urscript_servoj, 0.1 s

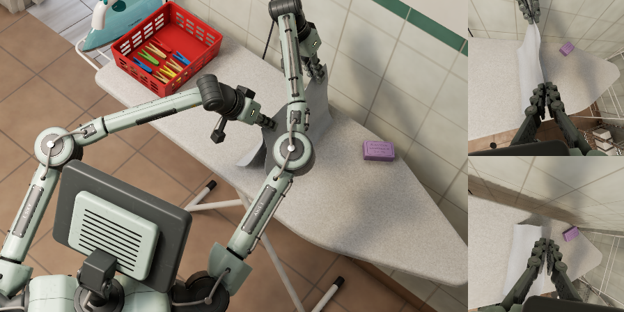R joints 122 39 -112 42 79 -112 34, 624 -539 1059, -10 -44 -89, -66 -64 39, 4. L joints 113 -20 -79 57 -78 64 -136, 482 -398 1060, 17 -62 -76, -65 -66 39, 3. Torso joints 270. Camera -446 -124 2397, 53 -11 -84, -10 -99 7
servoj([2.1217, 0.6740, -1.9502, 0.7285, 1.3827, -1.9474, 0.6011]) # right
rq_move(247) # right
servoj([1.9775, -0.3512, -1.3742, 0.9949, -1.3550, 1.1180, -2.3677]) # left
rq_move(248) # left
set_torso([0.270])

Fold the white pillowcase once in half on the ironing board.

servoj([2.1323, 0.6630, -1.9698, 0.7157, 1.3543, -1.9671, 0.5670]) # right
rq_move(240) # right
servoj([1.9755, -0.3595, -1.3506, 0.9789, -1.3397, 1.1107, -2.3606]) # left
rq_move(242) # left
